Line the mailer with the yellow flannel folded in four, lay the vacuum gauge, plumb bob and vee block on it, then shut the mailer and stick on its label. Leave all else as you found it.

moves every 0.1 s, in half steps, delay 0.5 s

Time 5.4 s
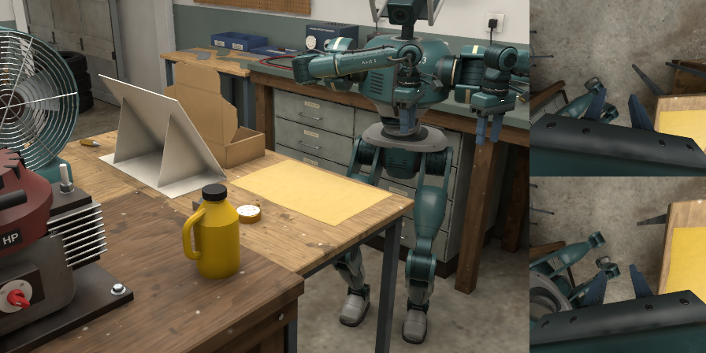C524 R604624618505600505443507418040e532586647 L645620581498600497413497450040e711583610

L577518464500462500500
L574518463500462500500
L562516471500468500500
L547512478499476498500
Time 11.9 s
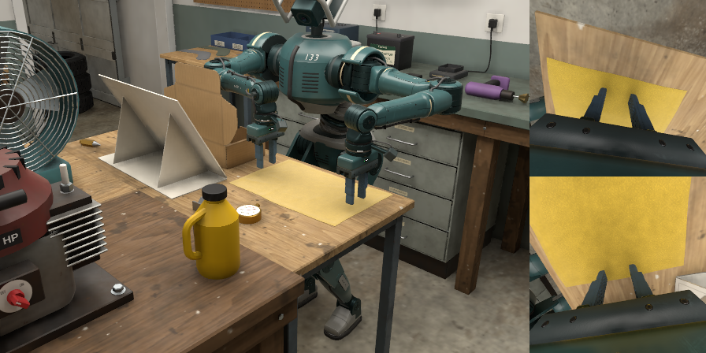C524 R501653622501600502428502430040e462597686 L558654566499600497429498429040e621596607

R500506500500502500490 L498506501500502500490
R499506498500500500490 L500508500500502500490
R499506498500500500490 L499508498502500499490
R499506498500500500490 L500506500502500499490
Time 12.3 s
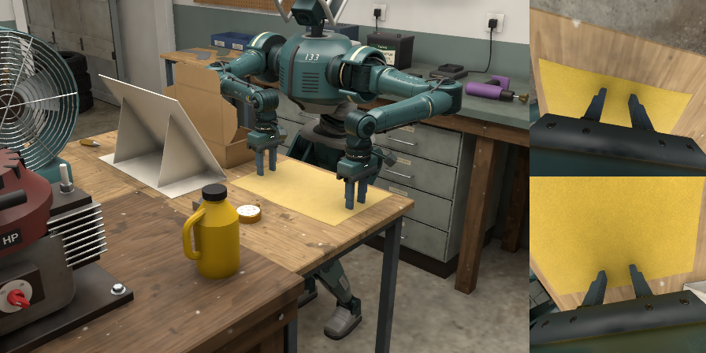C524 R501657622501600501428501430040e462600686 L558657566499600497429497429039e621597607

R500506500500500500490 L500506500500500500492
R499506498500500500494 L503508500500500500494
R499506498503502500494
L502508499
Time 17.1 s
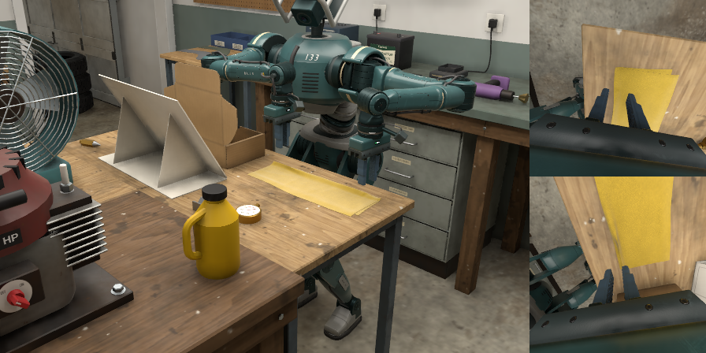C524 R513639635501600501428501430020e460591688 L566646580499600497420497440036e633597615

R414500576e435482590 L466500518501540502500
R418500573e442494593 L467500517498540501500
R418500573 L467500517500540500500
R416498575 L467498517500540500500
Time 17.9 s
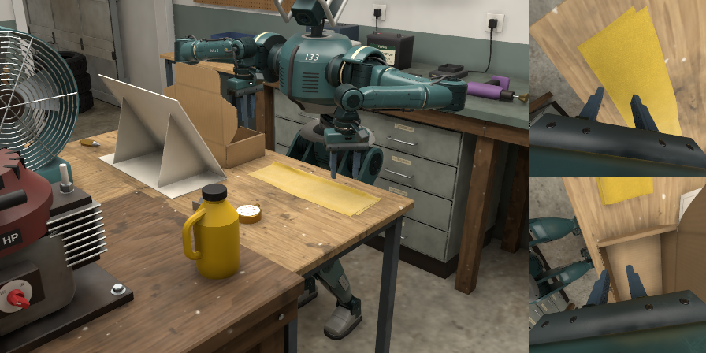C524 R483628662501600500428501430030e433585717 L552645587497600498400497494048e624596609

R416500575 L467498517500540500500e473488487
R415500573 L467498517500540500500e469496485
R416498572 L465498516500540500500e470494487
R418498573 L467498517500538500500e470496487
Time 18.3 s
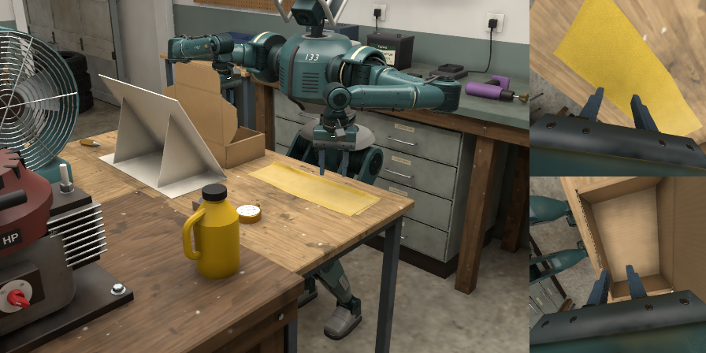C524 R465627677501600501428501430030e424588738 L545645591497600499403497523048e619595605

R418500573 L472498513500532500500e476494491
R421498571 L480500510500524500500e482496493
R434500562 L489500506501514502500
R450498547
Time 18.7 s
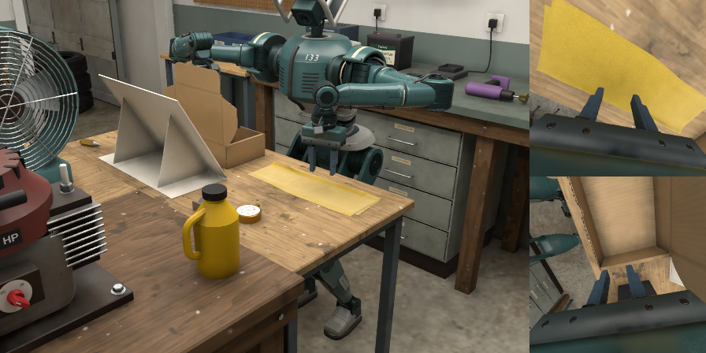C524 R448627693501600501428501430030e423591761 L538644594497600500413497550048e613593602

R473500525 L500500500500500500500
R490500507
hold
hold
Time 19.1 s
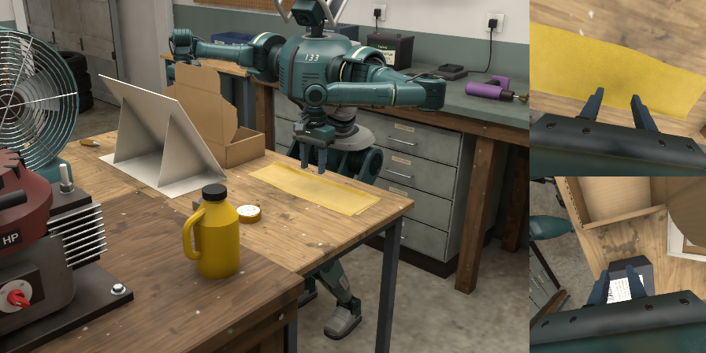C524 R431627708501600501428501430030e427593780 L532644597497600501428498569048e607592600

hold
hold
L500526500
L500550500
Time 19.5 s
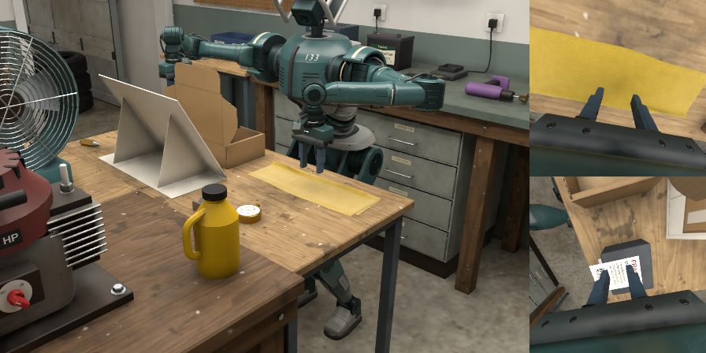C524 R424627715501600501428501430030e429594786 L532644597497600501429497571048e607592600

L502558499
L500546497
L499534498
L498524501
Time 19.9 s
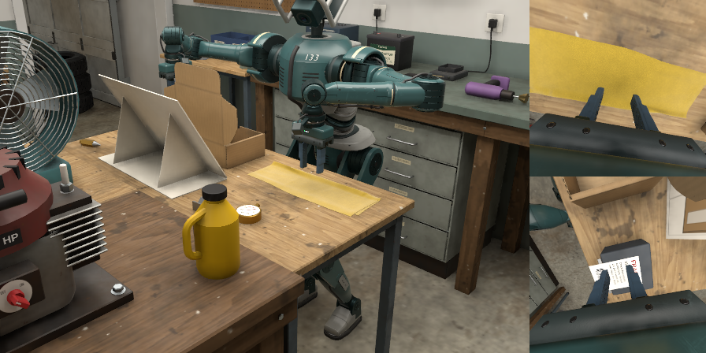C524 R424627714501600501428501430030e429594785 L532644597497600501429497571048e607592600

L500512500
L500508500500500500490
L500508500500500500490
L500508500500500500490
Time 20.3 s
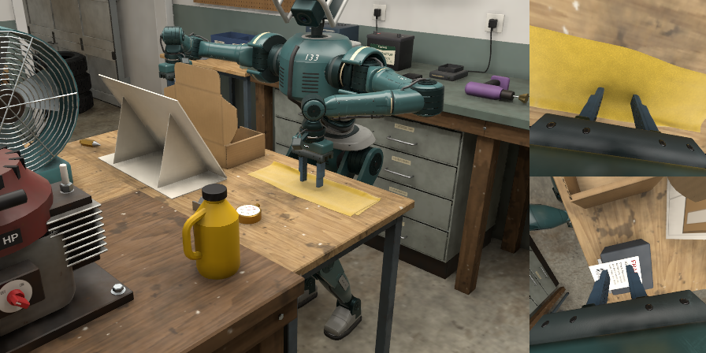C524 R424627714501600501428501430030e429594785 L532655597497600501429497571048e607595600

L501508502502500499490
L501508502502500499490
L501508502500500500490
L502508499500500500490
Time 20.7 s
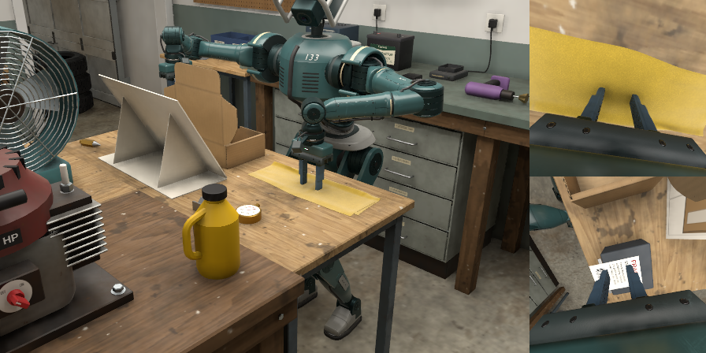C524 R424627715501600501428501430030e429594785 L532656597497600501429497571041e607596600

L502508499502500499490
L502508499502500499492
L501508502500500500495
hold
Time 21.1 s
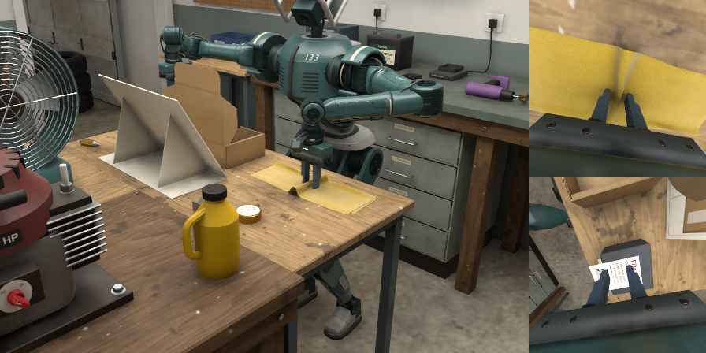C524 R424627715501600501428501430030e429594785 L532656597497600501429497571022e607596600

hold
hold
hold
hold
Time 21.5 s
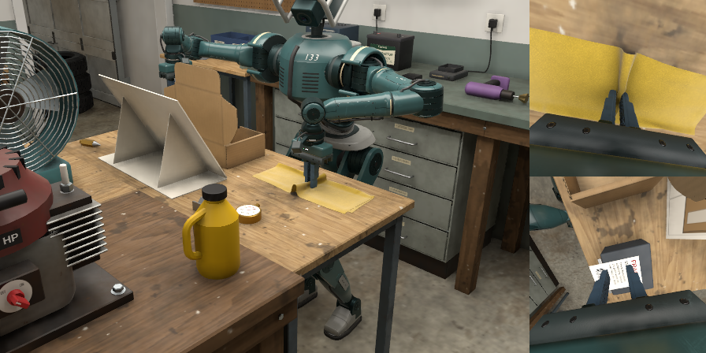C524 R424627715501600501428501430030e429594785 L532656597497600501429497570006e607596600

L500478503
L500446503
L500414500
L500402500
L500398500e493466500
L500398500
L496398505
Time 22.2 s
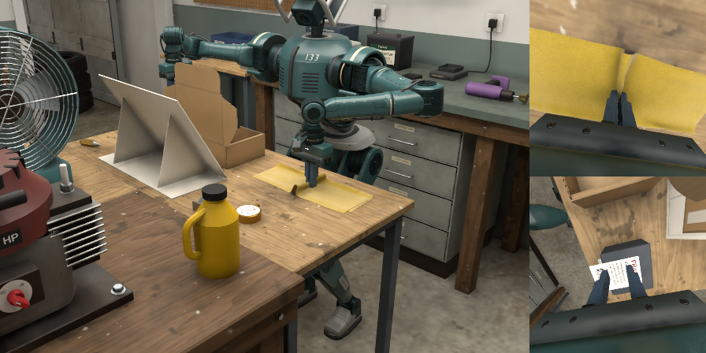C524 R424627714501600501428501430030e429594785 L532655597497600501429497571004e607596600

L487402512
L466412528
L445426543
L431448558e424456494
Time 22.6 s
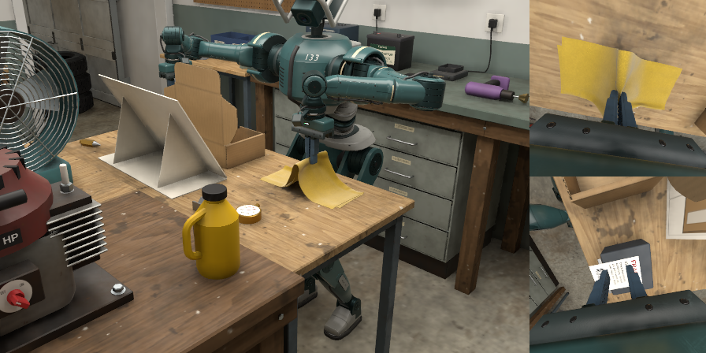C524 R424627714501600501428501430030e429594785 L532636597497600501429497571004e607591600

L424468569e419460498
L419482575e412464503
L414490576e408470506
L415494577e405472513
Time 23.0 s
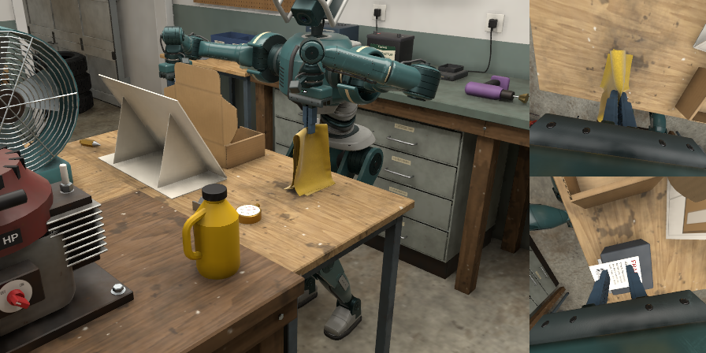C524 R424627714501600501428501430030e429594785 L529616600496600501429497571004e601584599

L417496579e407476519
L419500579e409480525
L419504579e408482531
L421510578e409486535
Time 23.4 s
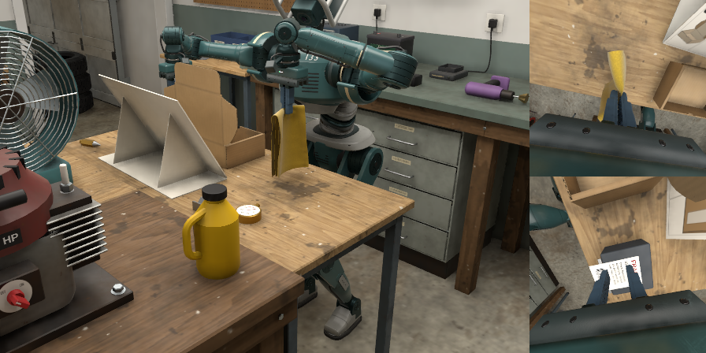C524 R424627714501600501428501430030e429594785 L513607614497600501429498571004e583575598

L422514580e411490541
L425520578e416496545
L429524575501502502500e420502547
L432530570e426508548
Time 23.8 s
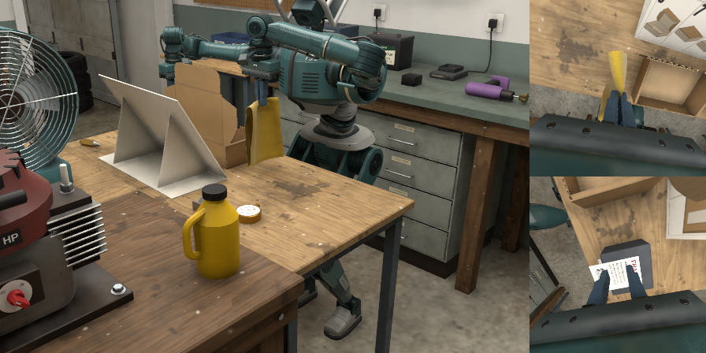C524 R424627714501600501428501430030e429594785 L496606630497600501429498570004e563570602

L436538568e431512548
L439546562
L441552558
L448558554
